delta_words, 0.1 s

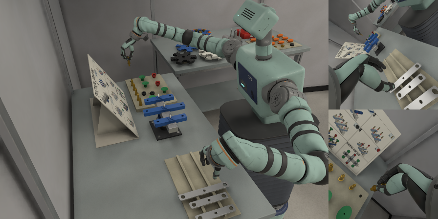R -222 593 1330, 0 100 0, -95 0 -30, 2, tips 13 31 104, 18 44 104, 3 49 106. L 125 606 523, 0 100 0, 30 0 -95, 44, tips 13 -11 105, 17 -67 106, 3 -68 105. Base. Camera 750, -2 58 81, 100 3 0

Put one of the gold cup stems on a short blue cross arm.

R right 11 up 27 near 33 close 2t499511496i499496499m500493497 L right 0 open 1t500500500i500500500 B500500500
